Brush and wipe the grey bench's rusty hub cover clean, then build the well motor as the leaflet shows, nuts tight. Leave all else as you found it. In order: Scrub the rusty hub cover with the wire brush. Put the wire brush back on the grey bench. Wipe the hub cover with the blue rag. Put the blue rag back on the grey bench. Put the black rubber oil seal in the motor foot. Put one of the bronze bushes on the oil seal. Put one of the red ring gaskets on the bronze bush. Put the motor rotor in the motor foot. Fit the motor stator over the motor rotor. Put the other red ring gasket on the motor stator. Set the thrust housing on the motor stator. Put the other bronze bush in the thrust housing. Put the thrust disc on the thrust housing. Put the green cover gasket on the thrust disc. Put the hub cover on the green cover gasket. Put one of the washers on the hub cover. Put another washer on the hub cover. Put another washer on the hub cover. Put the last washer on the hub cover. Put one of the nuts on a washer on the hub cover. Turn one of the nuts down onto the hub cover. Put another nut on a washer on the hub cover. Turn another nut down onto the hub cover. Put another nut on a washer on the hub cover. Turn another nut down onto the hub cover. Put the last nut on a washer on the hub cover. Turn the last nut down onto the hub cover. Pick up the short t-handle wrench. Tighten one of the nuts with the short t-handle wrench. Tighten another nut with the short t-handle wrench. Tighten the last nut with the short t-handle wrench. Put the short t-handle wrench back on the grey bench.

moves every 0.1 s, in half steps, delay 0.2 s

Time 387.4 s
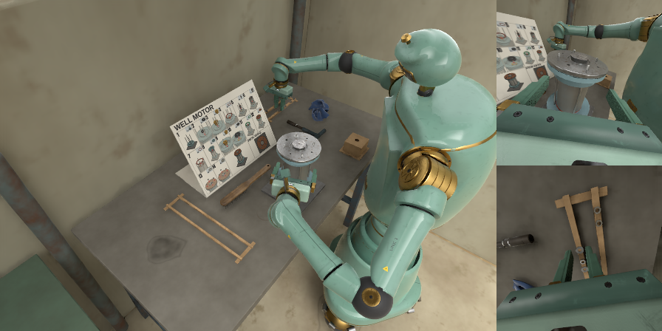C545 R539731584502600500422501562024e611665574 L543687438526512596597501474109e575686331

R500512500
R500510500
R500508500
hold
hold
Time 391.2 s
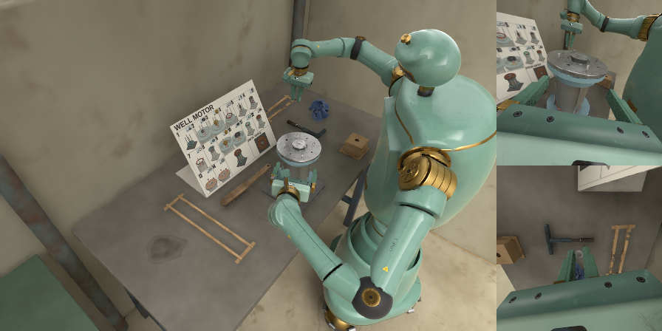C545 R552692541501600501410500544015e614652578 L543688438526512596597501474109e575686331

R481464400498484499500
R482464403498484499500
R482464403500484500500
R480466401499484502500
R480466401499484502500e432486438
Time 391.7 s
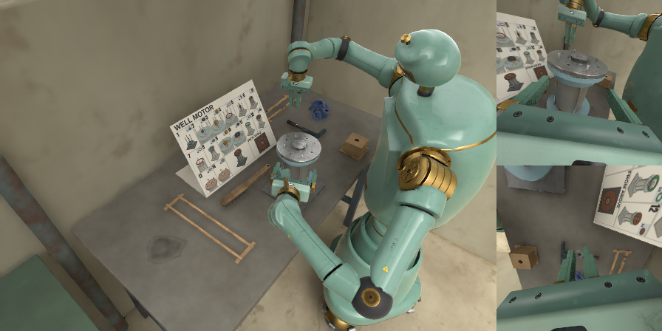C545 R547683515502600501405501531015e595647568 L543687438526512596597501474109e575686331

R482466403498484499500
R482464403500484500500
R482466403499484502500
R482472405499486502500
R482484410499488502500
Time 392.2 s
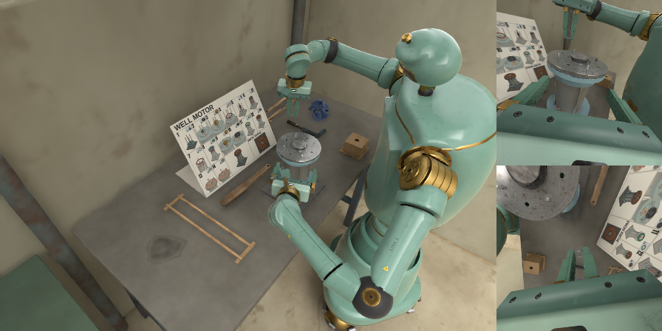C545 R542674490502600502401501517015e578641550 L543688438526512596597501474109e575686331

R481494417499490502500e461498427
R479502420499492502500
R478506422497494500500
R478506425499496502500
R484510437499496502500
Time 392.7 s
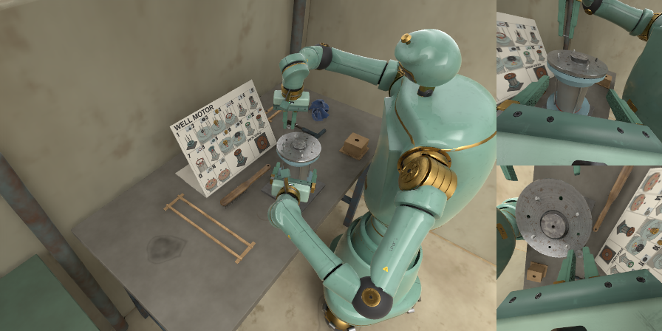C545 R537672468502600501400502509015e569639530 L543687438526512596597501474109e575686331

R488512452
R491516471
R496516485
R500514493
R501510498
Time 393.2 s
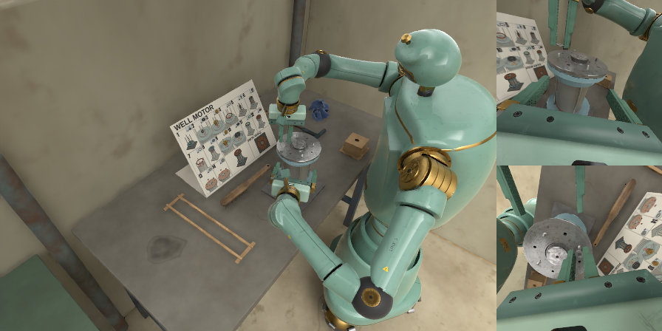C545 R534676456501600501400501507015e566640520 L543687438526512596597501474109e575686331

R502506501
R502504501
hold
hold
hold
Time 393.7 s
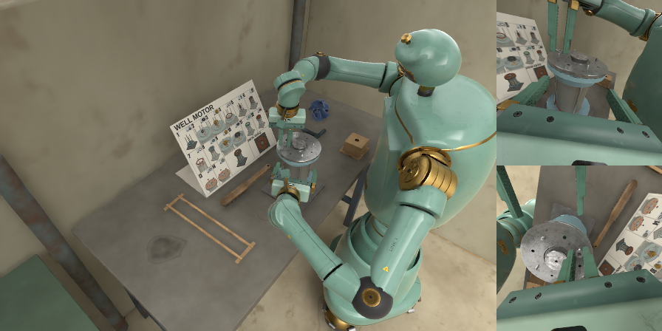C545 R534678456501600501400501507015e566641520 L543687438526512596597501474109e575686331

R500500500
R499502502
R500504500
R502504501
R503506500
R502506501
R500506500
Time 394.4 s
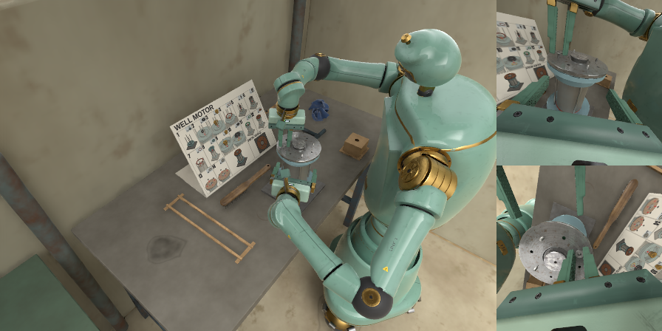C545 R534679456501600501400501507015e566642520 L543687438526512596597501474109e575686331

R500504500
R503504500
R502504501
R500504500
R500502500
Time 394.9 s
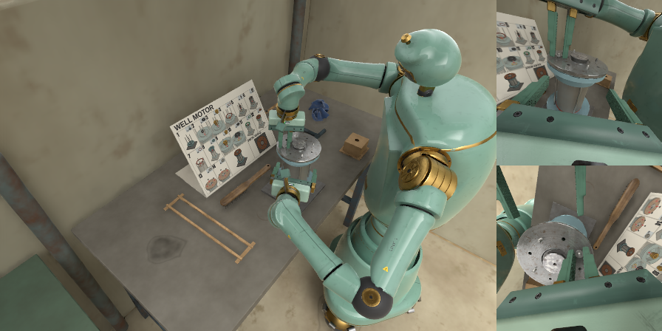C545 R534681456501600501400501507015e565643521 L543687438526512596597501474109e575686331

hold
hold
hold
R502500501500500500505
hold
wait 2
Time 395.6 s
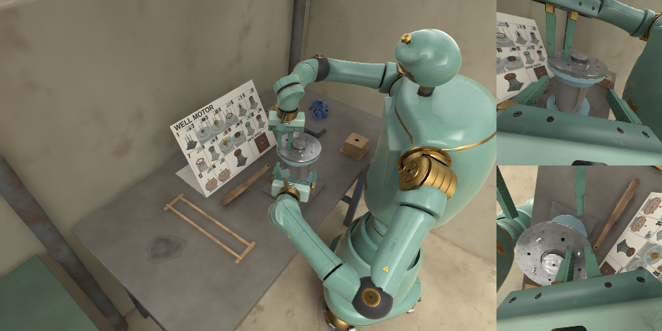C545 R533681456501600501400501507020e566644521 L543687438526512596597501474109e575686331

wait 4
R501488498
R502478501e499492494
R502468504
R505466514
R513470539500502500500
